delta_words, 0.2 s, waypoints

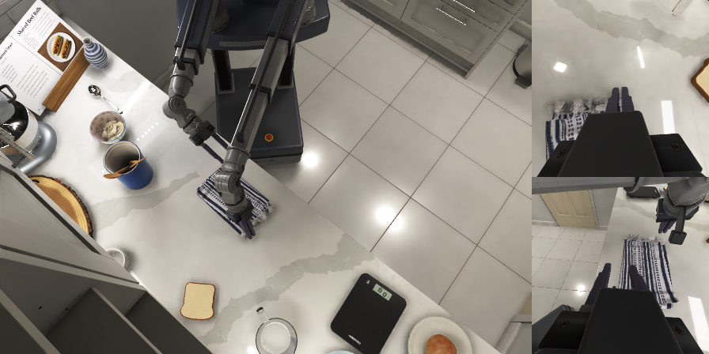R -138 1229 520, 67 56 -49, -61 5 -79, 34. L -56 1296 266, 26 84 -48, -66 -20 -72, 5. Camera 1343, 0 94 34, 100 0 0

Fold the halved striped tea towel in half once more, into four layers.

R right 0 tipaway 0 L left 13 down 5 away 9 tipaway 5 ccw 2 tipright 4 open 12
